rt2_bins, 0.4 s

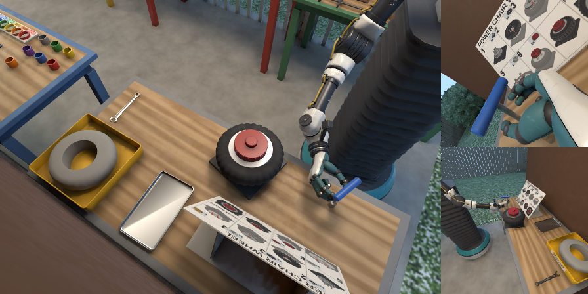R 582 -266 105, 62 79 0, 79 -62 0, 34, tips 15 22 124, 24 71 125, 6 71 125, -10 40 67, -21 39 59. Base. Camera 974 -519 887, -49 -15 -86, -28 96 -1

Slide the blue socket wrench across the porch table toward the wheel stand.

0 134 134 128 128 128 128 165 128 128 128 128 128 128 128 128 128 128 128 128 128 128 128 128 128 128
